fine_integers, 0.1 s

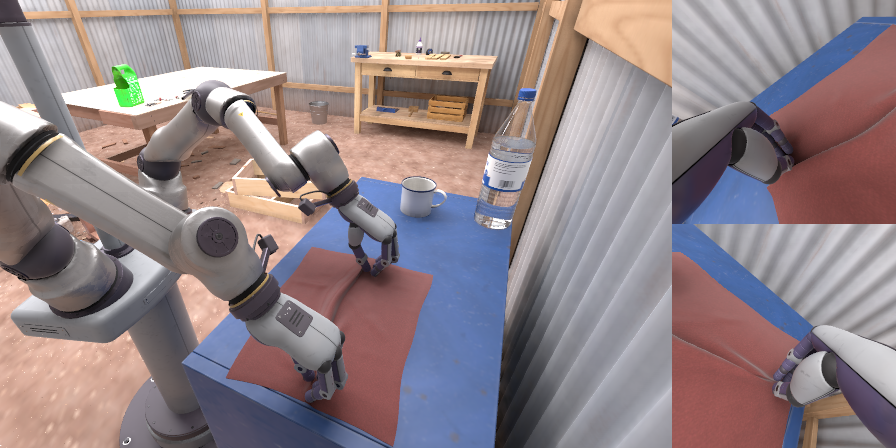R 588 -374 17, 0 0 -100, 96 -26 0, 2, tips 17 41 137, 23 58 139, 6 60 138, -12 57 134. L 658 -123 15, 0 -1 -100, -97 25 0, 1, tips 16 -45 135, 24 -63 136, 5 -62 136, -13 -62 134. Camera 658 -655 463, -11 83 -54, 99 12 -2
58783,-37403,1694,24948,19067,37,163,1682,4075,13688,2297,5793,13855,550,5983,13780,-1225,5657,13420,65796,-12334,1485,19166,-24844,54,118,1649,-4475,13478,2350,-6284,13607,550,-6200,13590,-1278,-6232,13388

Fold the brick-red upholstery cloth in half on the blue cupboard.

58785,-37405,1667,24935,19070,36,0,1682,4575,13688,2197,5193,13755,550,5483,13780,-1143,5248,13417,65796,-12336,1374,19157,-24848,32,154,1685,-4408,13673,2337,-6421,13836,550,-6140,13763,-1278,-5732,13388
